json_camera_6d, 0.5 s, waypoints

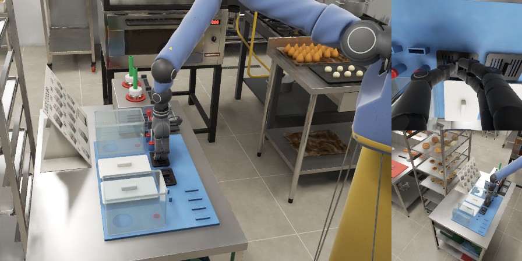R -144 91 1697, -7 85 52, 25 52 -82, 3, tips 0 -13 176, 15 12 178, -15 12 178. Base. Camera 1000, 6 -86 -51
{"arm": {"position": [-0.144, 0.091, 1.697], "rotation": [0.967, -0.070, 0.247, 0.246, 0.521, -0.817], "gripper": 0.003, "thumb": [0.000, -0.013, 0.176], "index": [0.015, 0.012, 0.178], "middle": [-0.015, 0.012, 0.178]}, "base": [0.000, 0.000, 0.000]}

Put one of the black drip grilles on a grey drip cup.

{"arm": {"position": [-0.106, 0.030, 1.695], "rotation": [0.967, -0.069, 0.247, 0.246, 0.521, -0.817], "gripper": 0.000, "thumb": [0.000, -0.002, 0.172], "index": [0.015, 0.005, 0.175], "middle": [-0.015, 0.002, 0.175]}, "base": [0.000, 0.000, 0.000]}
